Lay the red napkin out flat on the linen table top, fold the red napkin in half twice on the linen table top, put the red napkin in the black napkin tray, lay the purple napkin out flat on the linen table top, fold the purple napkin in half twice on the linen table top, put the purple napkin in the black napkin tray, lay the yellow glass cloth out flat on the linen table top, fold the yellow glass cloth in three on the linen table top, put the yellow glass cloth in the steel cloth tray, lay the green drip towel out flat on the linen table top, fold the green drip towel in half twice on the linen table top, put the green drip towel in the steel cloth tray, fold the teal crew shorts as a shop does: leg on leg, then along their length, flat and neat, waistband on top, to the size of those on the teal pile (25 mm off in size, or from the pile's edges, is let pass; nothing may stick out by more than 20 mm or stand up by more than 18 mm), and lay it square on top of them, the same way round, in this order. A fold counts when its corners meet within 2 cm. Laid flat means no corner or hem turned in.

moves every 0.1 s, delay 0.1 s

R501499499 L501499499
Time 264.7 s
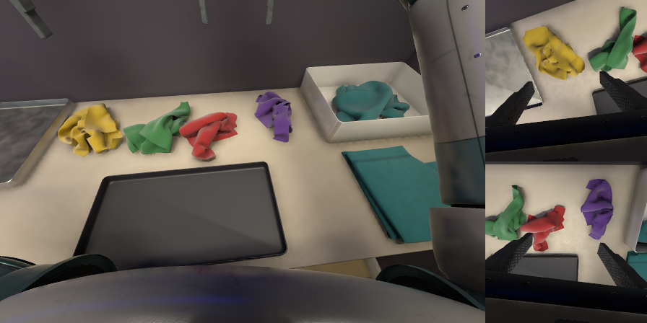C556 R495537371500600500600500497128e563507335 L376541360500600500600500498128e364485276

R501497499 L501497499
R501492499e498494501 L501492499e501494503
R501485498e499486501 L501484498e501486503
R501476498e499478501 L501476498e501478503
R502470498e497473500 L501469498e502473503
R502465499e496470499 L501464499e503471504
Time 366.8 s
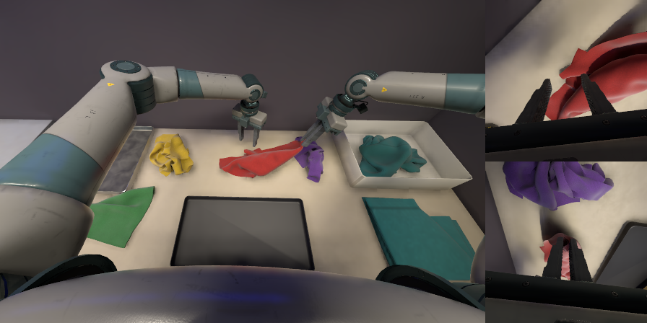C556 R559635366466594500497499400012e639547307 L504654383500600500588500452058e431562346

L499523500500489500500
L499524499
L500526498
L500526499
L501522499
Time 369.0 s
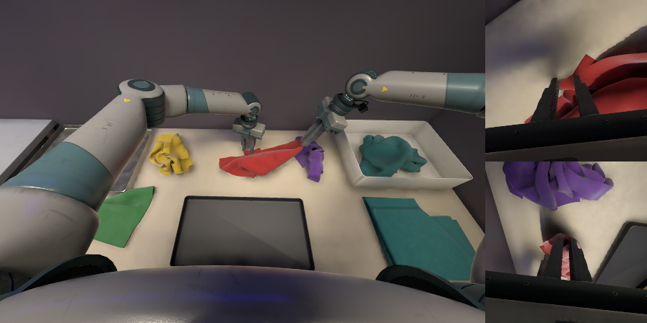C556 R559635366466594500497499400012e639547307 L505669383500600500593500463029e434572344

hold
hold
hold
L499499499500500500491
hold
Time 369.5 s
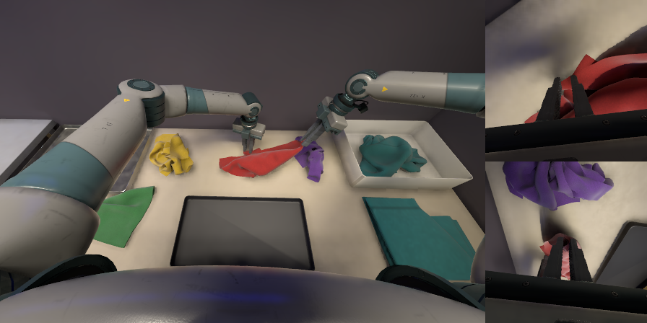C556 R559635366466594500497499400012e639547307 L505669383500600501593500463019e434572344

L499499499500500500490
hold
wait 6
L497499498
L495498499
L491498499e497498500
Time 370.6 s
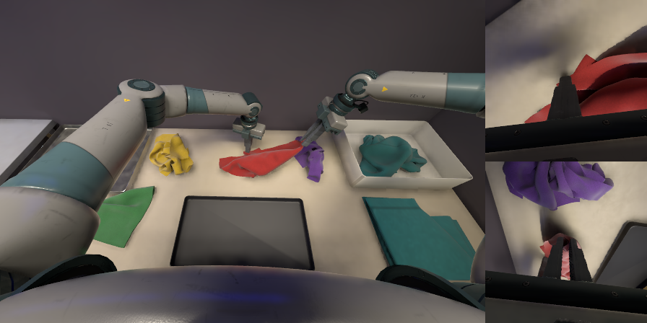C556 R559635366466594500497499400012e639547307 L505670383500600500593500463000e434572344

L490499499
L492502499
L495505499
L497506499
L498506499
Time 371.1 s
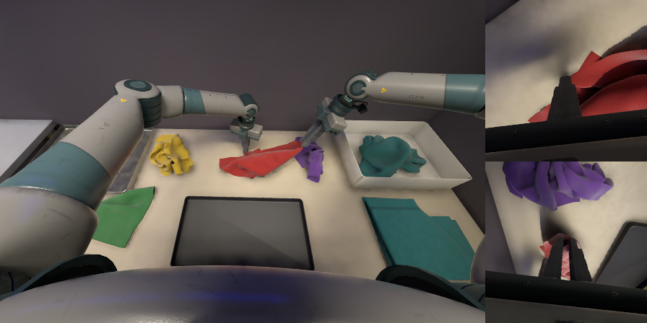C556 R559636366466594500497499400012e639547307 L502671383500600500593500463000e432572344

hold
hold
hold
hold
R498499500 L499502502
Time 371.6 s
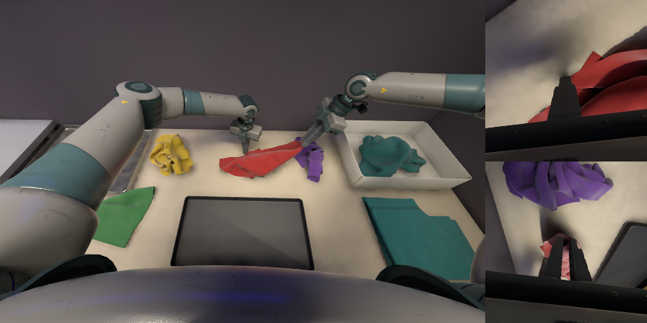C556 R559636366466594500497499400012e639547307 L502672383500600500593500463000e432573344

R497500500 L499502505
R495501501 L499501511
R493502503 L498501515
R492503504 L498501518
R491503504 L497501519
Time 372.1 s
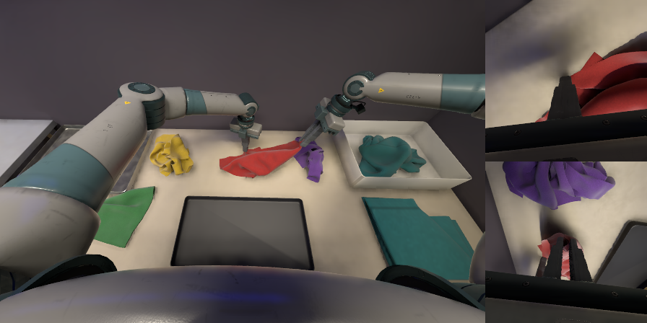C556 R558636367466594500497499400012e638548308 L502672387500600500593500463000e434574344

R491503503 L497501519
R492502502 L497501519
R493502502 L498501516
R494501501 L498501513
hold
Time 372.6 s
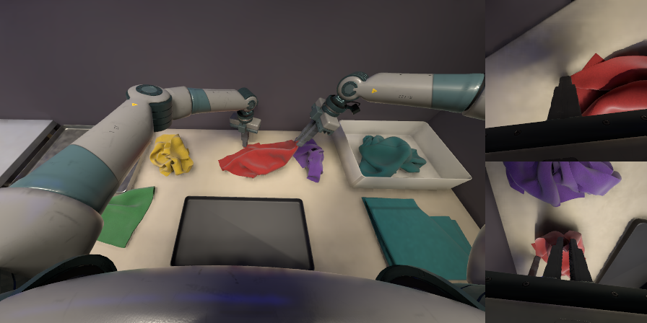C556 R555638369466594500497499400012e636549311 L501672395500600500593500463000e438575344

hold
hold
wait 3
R499499500
R498499500
hold
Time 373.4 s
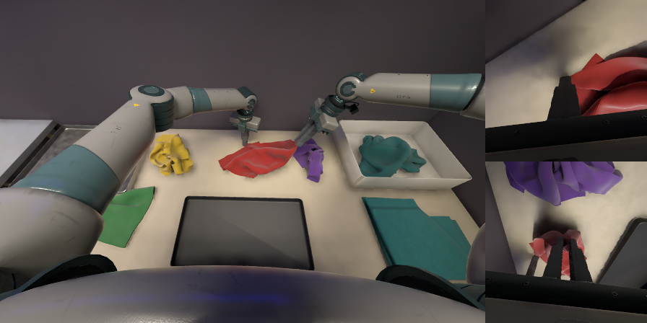C556 R555638369466594500497499400012e635549311 L501672396500600500593500464000e439575344

hold
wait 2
L499498499
L499493499500500500514
L499487499500500500507e501491502
R499499499 L500480498500502500528
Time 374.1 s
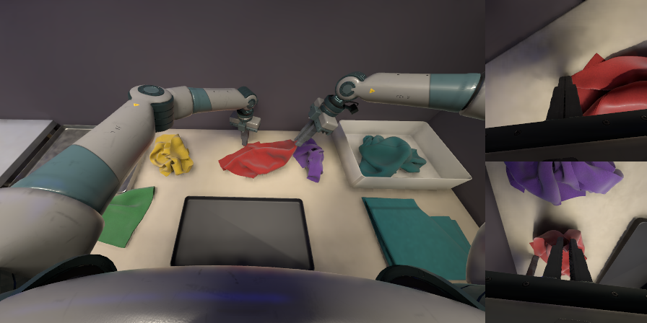C556 R554638369466594500497499400012e635549311 L501672396500600500593500463014e439575344

L502474495500507500500
L505472492500512500540
L507475491500514500519
L507480492500512500500
L505488494
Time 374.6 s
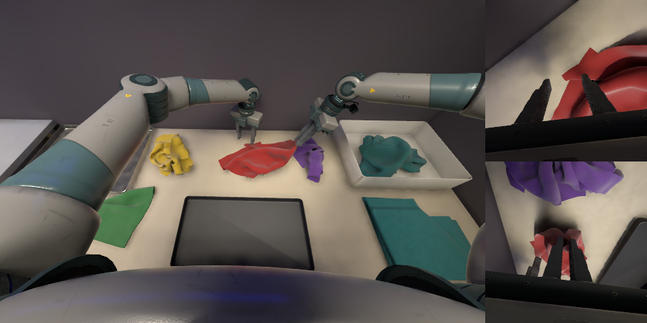C556 R554638369466594500497499400012e635549311 L503662394500600500589500454060e437568345

L503494496500504500500
hold
hold
L499498499
hold
hold
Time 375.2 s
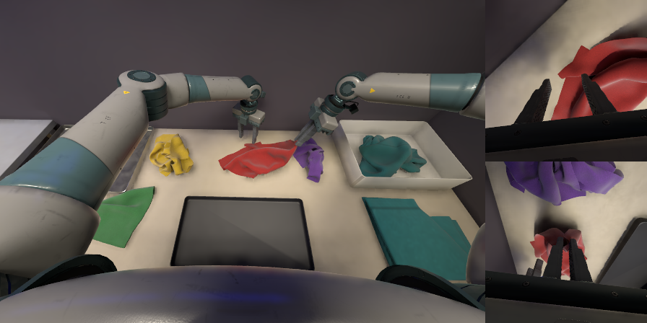C556 R554638369466594500497499400012e635549311 L504660393500600500585500448060e437567345

hold
L498499499
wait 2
L499499499500496500500
L499499500500491500500
L499499501500485500500
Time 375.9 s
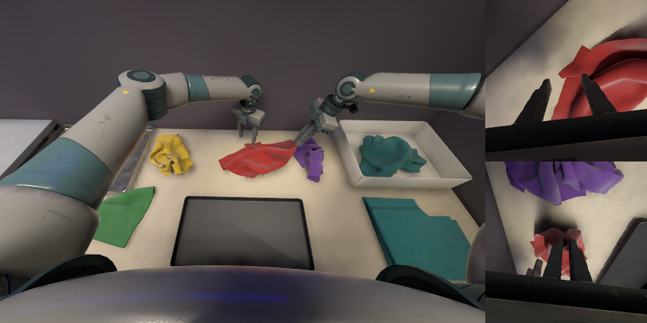C556 R554638369466594500497499400012e635549311 L504659393500600500586500450060e437567345

L498500502500481500500
L498501502500478500500e505501499
L498502502500477499500
L498502501500476499500
L498503501500476500500
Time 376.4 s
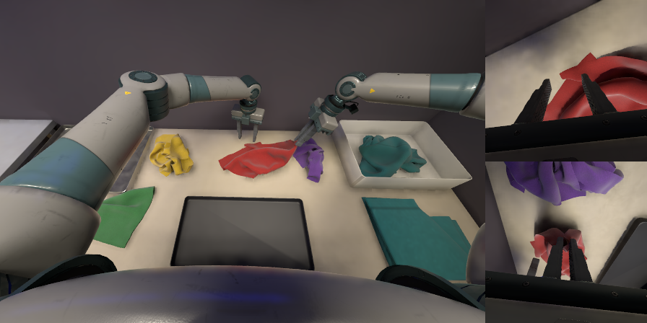C556 R554638369466594500497499400012e635549311 L504660394500600500597500476060e438567345

L498504501500476500500
L498504501500477500505
L498505501500477500500
L499505500500477500500
L499506500500476500497e505504498
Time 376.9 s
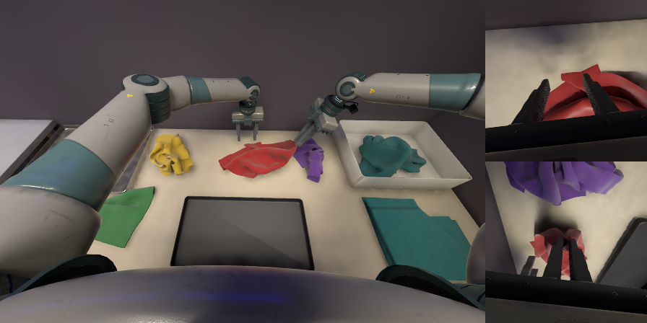C556 R554638369466594500497499400012e635549311 L503662395500600500600500510065e438569345

L499506500501476500500
L499506500501476500500
L499507499501478499500
L499510499500483499500
L499512499500489500500
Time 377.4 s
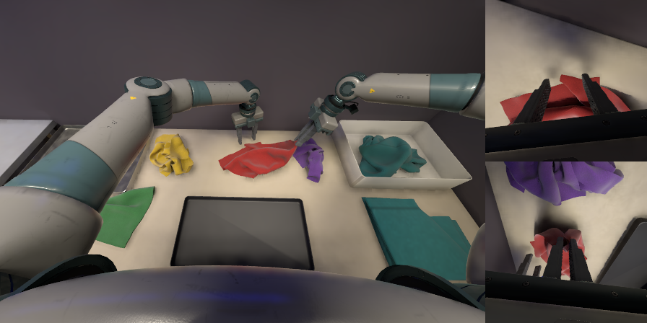C556 R554638369466594500497499400012e635549311 L503666395500600500591500542062e439571345

L499514499
L499515498500498500500
L499514498
L498510499
L499506499
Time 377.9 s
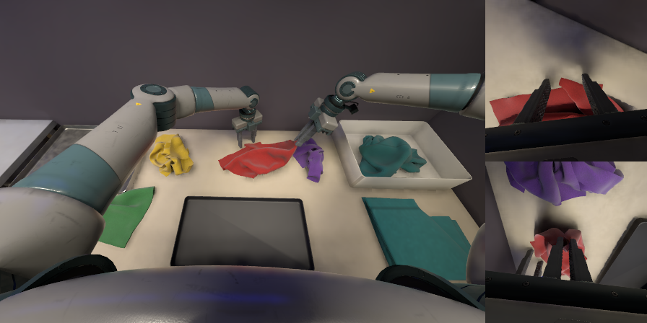C556 R554638369466594500497499400012e635549311 L503672395500600500587500548062e441575344

hold
hold
hold
L498502499500500500493
hold
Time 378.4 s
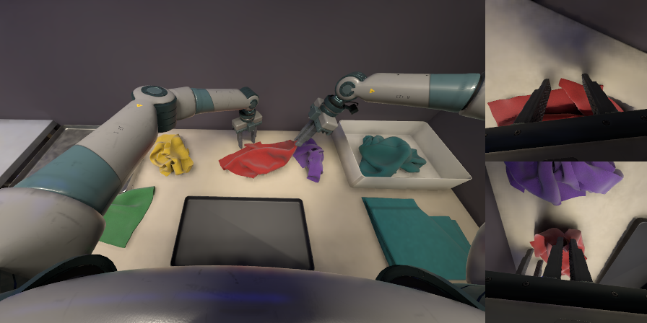C556 R554638369466594500497499400012e635549312 L503672396501600500588499548058e441576344

hold
hold
L498502498500500501492
hold
L498502498500500501490
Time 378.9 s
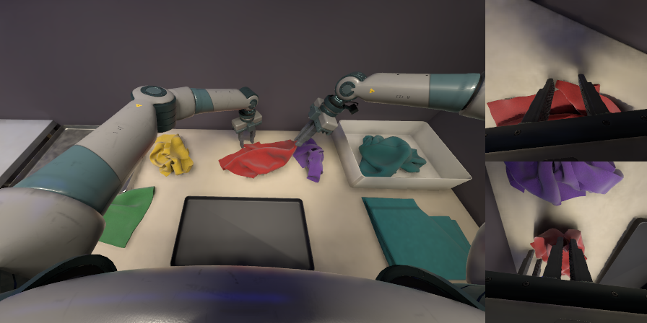C556 R554638369466594500497499400012e635549312 L503672396501600500587499548047e441576344

L498502498500500501490
hold
hold
L497502498500501501491
hold
hold
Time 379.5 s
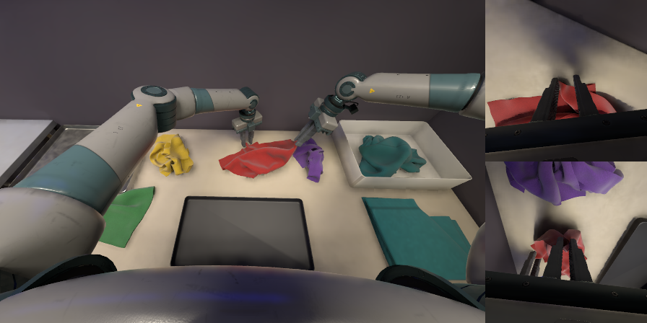C556 R554638369466594500497499400012e635549312 L503672396501600500588499548029e441576344

hold
L498502498500500501493
hold
L498502498500500500490
L498502498500500500490
L498502498500500500496
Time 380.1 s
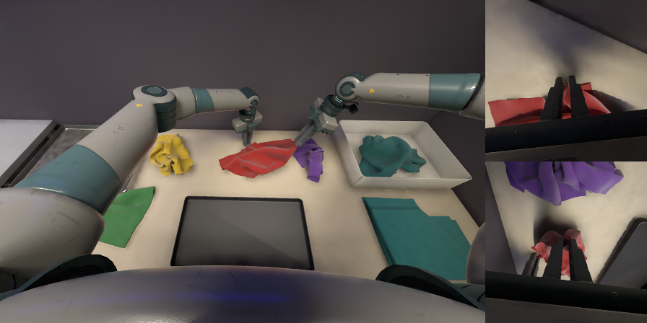C556 R554638369466594500497499400012e635549312 L503672396501600501588499548012e441576344

hold
L498502498
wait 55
R500497499 L498497498
R502495499 L498490498
R502490499 L498480498500500501495
R502487498 L498470497
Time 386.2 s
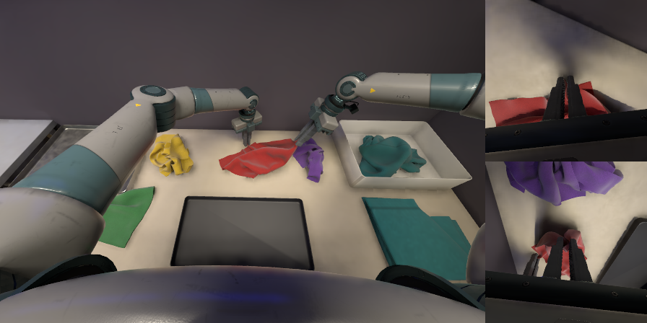C556 R555638369466594500497499400012e635549311 L503672395501600500588499548007e440575344

R501482498500500498500 L496461496500498500500
R500478499500500496500 L494455494500496500500
R497473501500500494500 L488450493499492500500
R494470502500500492500 L482446491499490500500
R491467503500500491500 L477443490499489500500e469466501
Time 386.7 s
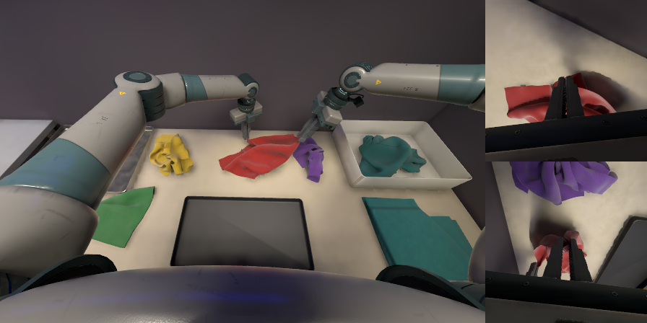C556 R555631369469595500497499400012e635545311 L501656394500600501586500552003e434566345

R490466503500500491500 L474443488500489499500
R489465503500500491500e478476515 L472443487499489500500
R489464504500500491500 L471442487499489500500
R488463504499500492500 L472442487499490500500
R487463504499500492500 L473443487499490500500e474466493
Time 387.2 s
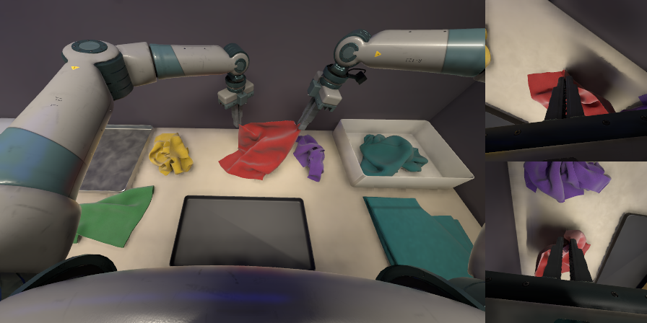C556 R552615371481598500497500400012e629533316 L492631390501600501576499565003e420550345

R486462504500500493500 L474443487499490500500
R485461504500500494500 L474442487499491500500
R483459504500500495500 L475442487499491500500
R482458505500500495500e473474510 L476442487500491500500
R481457505500500495500 L476442487500491501500
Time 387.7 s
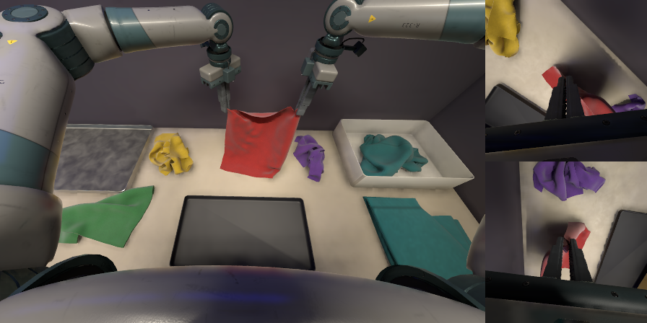C556 R547600373490600500497499400012e620523320 L481608385501600500567499574003e408536340

R480457505500500495500 L475442486500491500500
R480456506500500495500 L474442487499491500500e482469486
R480456507500500495500 L475443487499491500500
R482462506500500496500 L479451489499492500500
R486470504500500497500 L484462490500494501500
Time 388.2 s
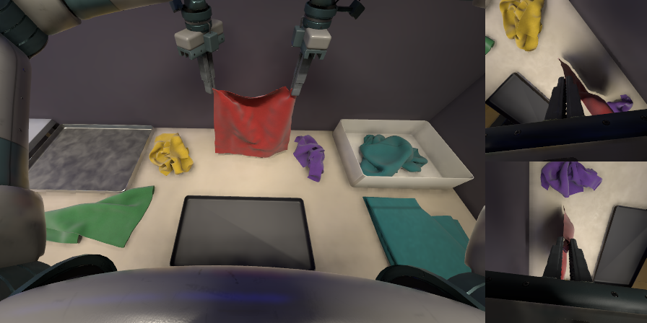C556 R539582376497600499497499400012e608512323 L471585380501600500557499582003e399523334

R492482502 L490477494
R497490500 L496488496
L499495498500499500500
R500499499
hold
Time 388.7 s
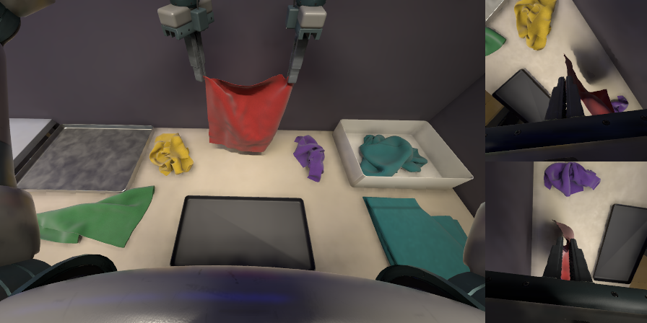C556 R535575377500600499497499400012e602508324 L467575378500600500552500585003e396518332

hold
hold
hold
R501499499 L501500499
hold
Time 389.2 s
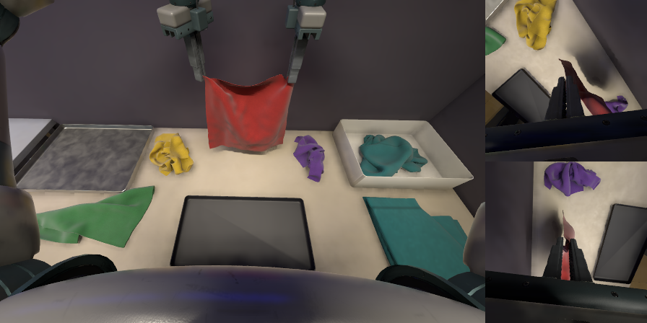C556 R535575377500600499497499400012e602508324 L467575378500600500552499586003e396518331

hold
hold
R500499498
hold
hold
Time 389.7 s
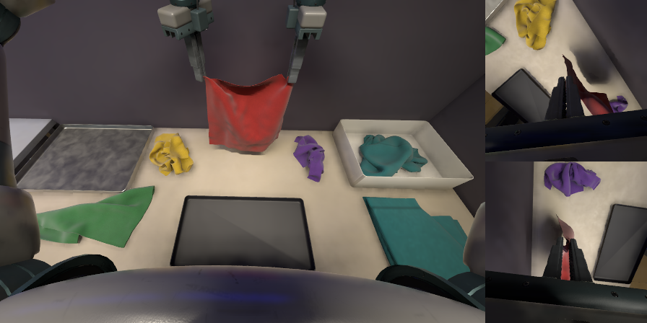C556 R535575377500600499497499400012e602508324 L467575378500600500552499586003e396518332

hold
R502497505504499500500 L499497506503500500500
R504494514508499499500 L498496515507500500500
R506492525514499499500 L496494527513500500500
R507491534519500499500e504494494 L496493536518500500500
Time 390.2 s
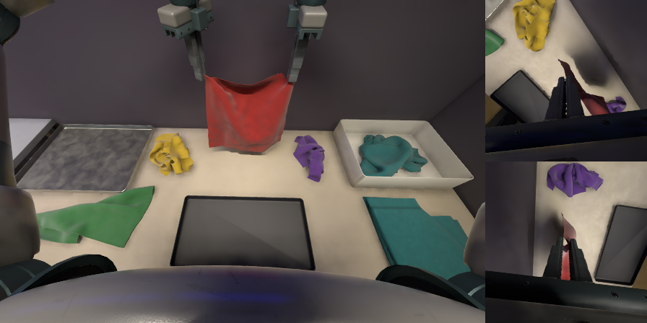C556 R536574379500600503497503400012e603507324 L467575380500600503552497585003e396518331

R507491540522500499500 L496493543522501500500e495499497
R506492545524500499500 L497494547523501499500
R505495550524499499500 L499497552524501499500
R503500552524500500500 L500501553523500499500
R502510542520500500500 L501510542520500499500e499512503
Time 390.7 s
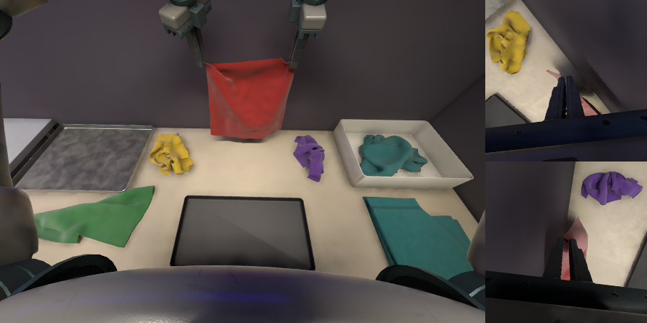C556 R538571396502595531498531405012e604505322 L465572398501595531552473581003e394518331

R501519526516500500500 L502520526516500500500
R500530506 L501530507
R500538492e507516504 L500538492506500500500
R499543482502499500500 L499543483
R499545478 L499545478
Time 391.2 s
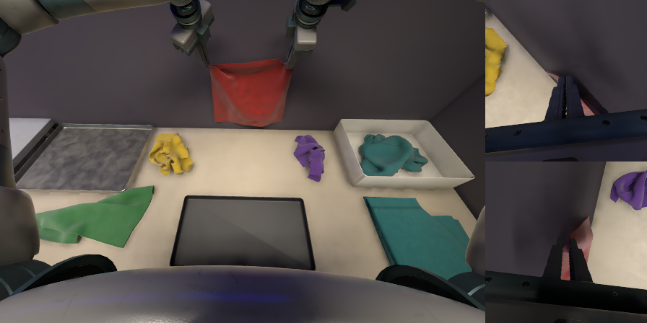C556 R539580406502587550498550413012e607510323 L466581408501587549552458574003e392523331

R499544475501500500500 L500544475
R500543473 L500542472e490520499
R500540470 L499540469
R499538467501500500500e506517503 L499537467501500499500
R499537465 L499536465
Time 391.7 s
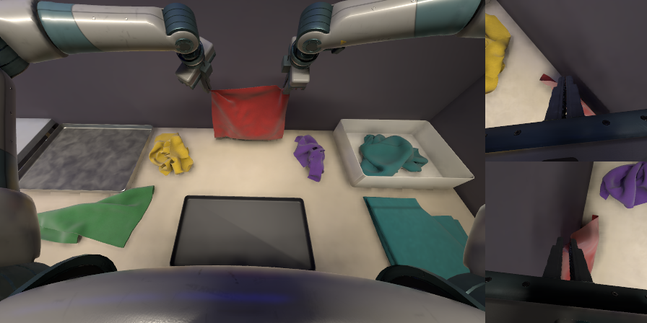C556 R538600395502586551498551414012e611519324 L465601397501586551552456573003e386533330

R498536463 L499535464
R499536463 L499536463
R499535463500500500500 L499535463501500500500e494521499
R499535463501500500500e502521505 L499535463
R499534463 L499534463
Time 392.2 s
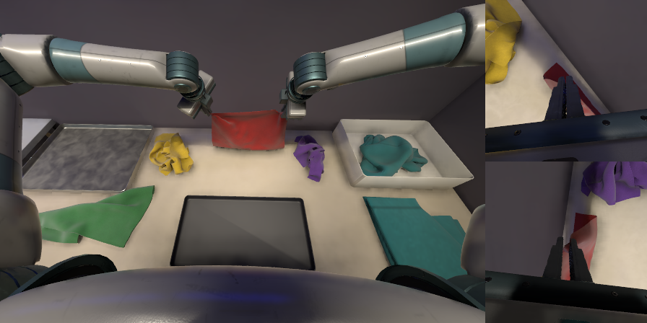C556 R538614382502585552498552415012e613525325 L465615384502586552552455573003e383541330

R499535463501500500500 L498535464501500500500
R499536465501500500500 L499536465
R499536466502500500500e498530507 L499536465501500500500
R500536466 L499536464502500500500e498544497
R500536465502500500500 L499535464e496555493
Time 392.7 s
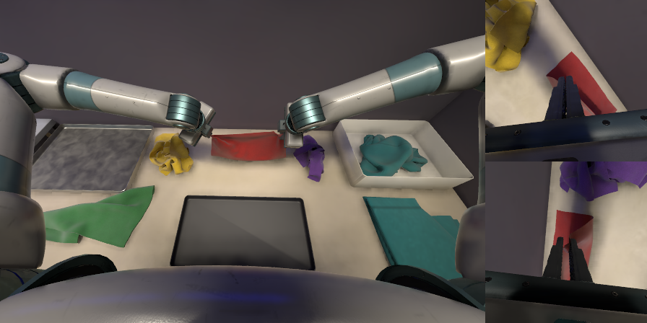C556 R538629368502584554498554416012e613536328 L464630370502585553552454572003e381551330

R500536464 L499535464502500500500e494566488
R499536464502500500500 L498535464502500500500e495569483
R499535464 L498535464502500500500e496569479
R499535464502500500500 L498535463502500500500e496568474
R499534463 L499534462502500500500e498562473
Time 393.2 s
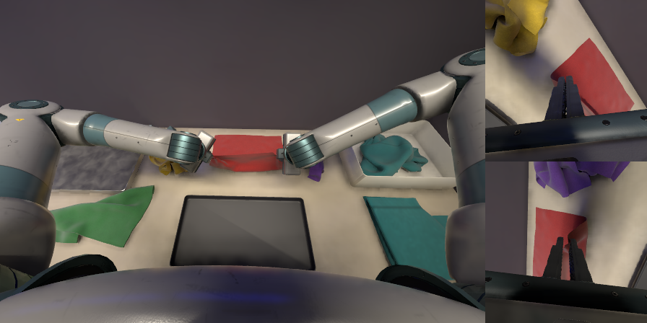C556 R538643354502583556498556417012e611550330 L464644355502584555552452571003e380576325

R499533462 L499534462502500500500e499559470
R499533462501500500500 L499533462e500553470
R499533462 L499533461e499552466
R498531462 L499531462
R499526466e488536498 L499526467e499540468
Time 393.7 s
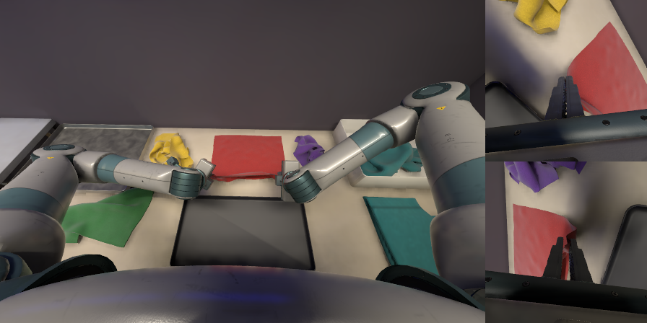C556 R537658339502582557498557418012e607568331 L464659340502583556552451570003e379600313

R500520473e482519504 L499519473e499533471
R500512483 L500511483
Re489498505 L500505491501500500500
hold
hold
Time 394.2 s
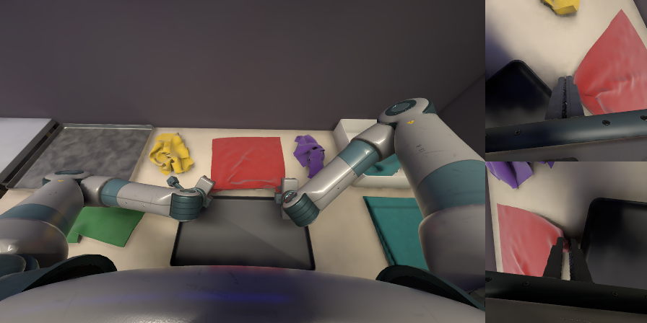C556 R537666329502582557498558418012e601577332 L463666331502582557552451570003e379613303

hold
hold
hold
R501500499497499500500e506496498 L500500499497500501500
R501501499493498499500e513493496 L499501499493501501500
R502502499488497499500e521488493 L499502500488503502500
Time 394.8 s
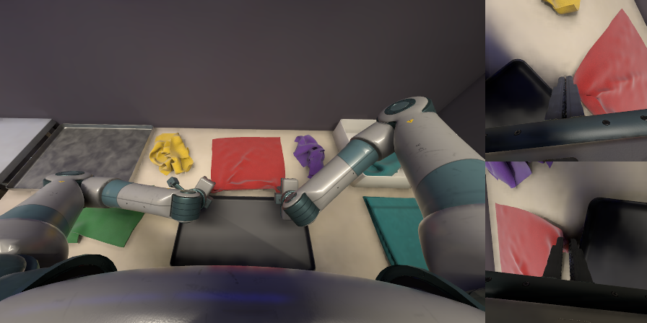C556 R537666329502583556499556417012e601576332 L463667330502583556552452570003e379613303

R501503499484496499500e525486491 L498502500484504502500
R501504499481496499500e526485490 L498502499481504503500
R501503499481496499500 L498502498480504503500
R501501499483496499500 L499501498482504502500
R501501498487497500500 L499501499486503501500
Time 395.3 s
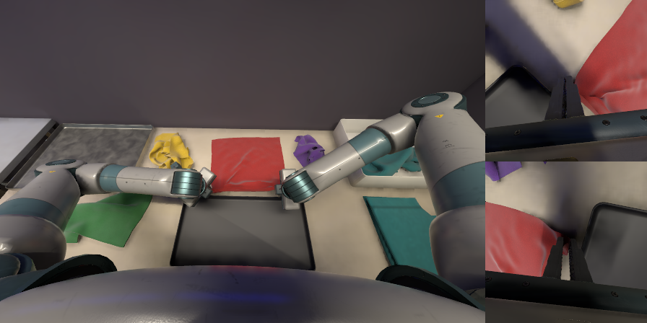C556 R538668329501593535504535407012e609571330 L463668330501594535558471576003e378606308

R500500498491498500500 L499500499
L499499499496501500500
R500499499
hold
hold
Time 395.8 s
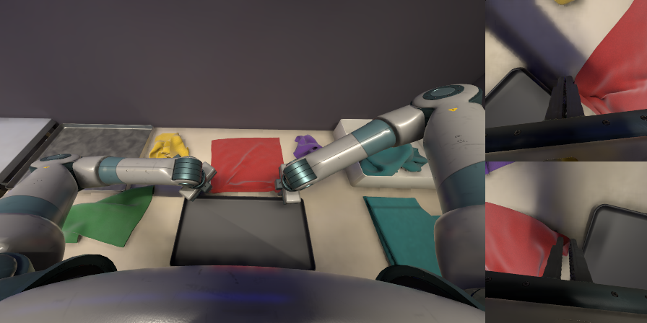C556 R538668329501597526507525404012e611566329 L462668330501597525560479578003e377603310

hold
hold
R500499499501500500514 L500500499500500500514
R500499499501500500505 L500500499500500500511
hold
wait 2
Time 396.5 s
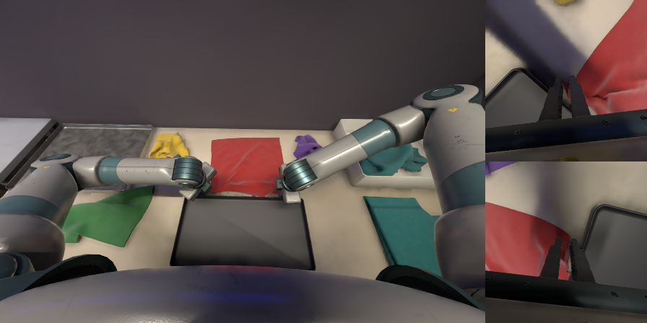C556 R538668329501596526507526404017e611566329 L462668330501597525560479578014e377603310

hold
R500499499500500500517 L500499499500500500514
hold
hold
hold
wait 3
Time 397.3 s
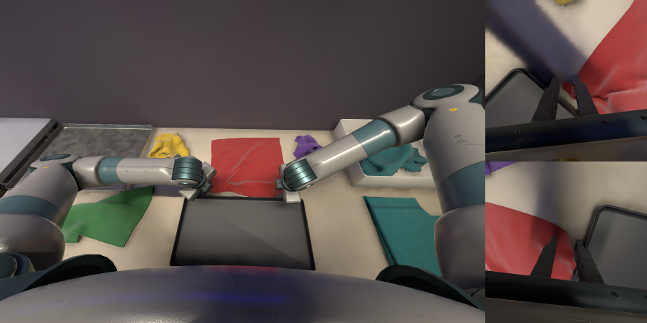C556 R538668329501596526507526404034e611566329 L462668330501597525560479578028e377603310

hold
R502491499499497499500 L499489499500503501500
R503481498498492498500 L498478499498508502500
R505468499496487497500 L497465498497513504500
R505461498495482496503e504451501 L496459498495517504504e497467518
R504460499495479496500 L497458499495517504500
R502463500495477497503 L498461501495516503506
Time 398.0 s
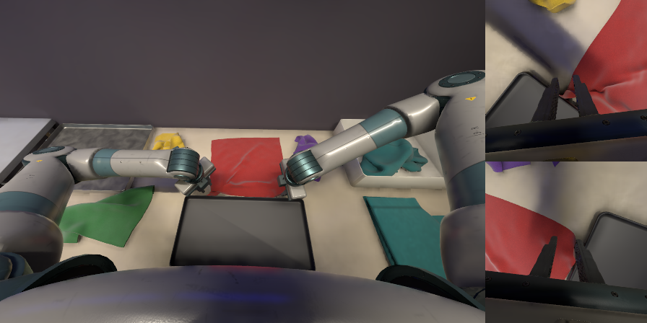C556 R539659329501597523519522404037e613556329 L461659330501597522569483570029e376597313

R500466501496477497500 L499465501496515502500
R499468501496477497500 L500468502496514502503
R499469502497477497500e504467494 L501470503496514502500
R499470503496477498505 L501471504496514502504
R499472504496477498500 L501472504496514502500
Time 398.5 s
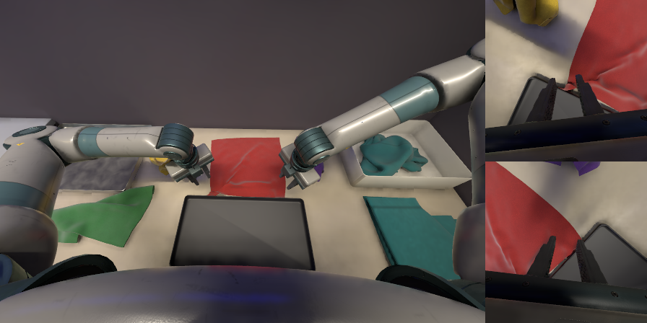C556 R539645329499598517550516415040e614538328 L461645331502599516583490554038e375585319

R499473506497477498503 L502472505497514501503
R498474507497476498500e498469495 L502474506497514501500e502476509
R498476507497476497500 L503476507497514502503
R497477508496477497500 L503477508496514502500
R498480508496477497505 L504479509496514502504
